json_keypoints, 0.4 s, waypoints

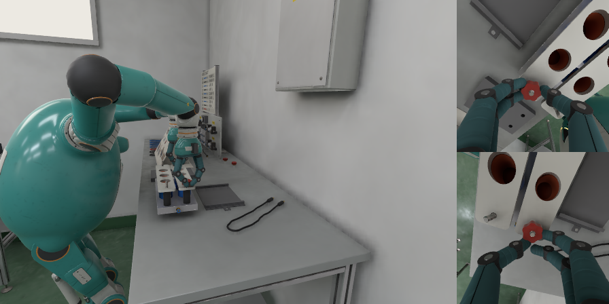R 280 -400 122, 1 -4 -100, 100 9 0, 5, tips 0 -11 143, 12 19 146, -12 3 141. L 354 -140 121, 1 0 -100, -92 -38 -1, 20, tips 0 19 144, 12 -18 146, -12 -19 146. Base. Camera -48 -1065 390, 57 79 -22, 81 -58 2
{"right": {"points": [279.2, -395.3, 242.0, 267.2, -401.1, 122.0, 292.6, -398.8, 122.1], "thumb": [0.0, -11.3, 143.3], "index": [11.5, 19.5, 146.3], "middle": [-11.5, 3.0, 140.7]}, "left": {"points": [353.2, -139.7, 241.4, 335.4, -147.4, 121.3, 372.6, -131.9, 121.5], "thumb": [0.0, 18.5, 144.4], "index": [11.5, -18.5, 146.0], "middle": [-11.5, -19.2, 146.2]}, "base": [0.0, 0.0, 0.000]}

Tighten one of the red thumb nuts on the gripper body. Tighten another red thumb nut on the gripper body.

{"right": {"points": [278.5, -394.2, 242.9, 269.7, -399.6, 123.0, 289.6, -397.2, 123.1], "thumb": [0.0, 3.5, 136.2], "index": [11.5, 0.5, 140.4], "middle": [-11.5, 2.8, 141.1]}, "left": {"points": [353.3, -138.1, 241.6, 342.4, -143.2, 121.5, 365.8, -132.7, 121.6], "thumb": [0.0, -8.2, 131.0], "index": [11.5, 3.5, 136.1], "middle": [-11.5, 3.3, 136.9]}, "base": [0.2, 0.2, 0.000]}
